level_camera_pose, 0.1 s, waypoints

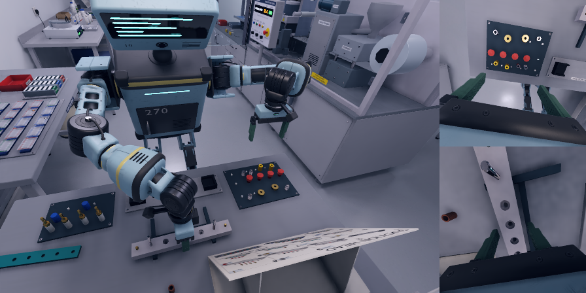R -75 624 320, 0 100 -1, -30 1 95, 60. L 197 446 618, 0 100 1, -97 0 -22, 110. Base. Camera 657, 4 63 77, 100 -6 0
R481656330500600499470501595060 L549611404500600501403500478110 B500500500

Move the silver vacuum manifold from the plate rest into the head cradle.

R481657330500600499470501595060 L549611404499600501403499477110
